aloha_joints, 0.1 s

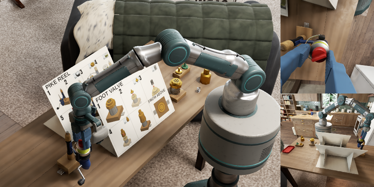R joints -65 54 63 4 64 -27, 314 641 206, -7 0 -100, -100 0 7, 43. Torso joints 263. Base. Camera -566 1268 1410, 52 -55 -66, -71 -71 3
[-1.130, 0.946, 1.105, 0.073, 1.115, -0.471, 0.48, 0.263, 0.000, 0.000, 0.000]

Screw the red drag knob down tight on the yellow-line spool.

[-1.130, 0.953, 1.089, 0.042, 1.165, -1.010, 0.48, 0.263, 0.000, 0.000, 0.000]
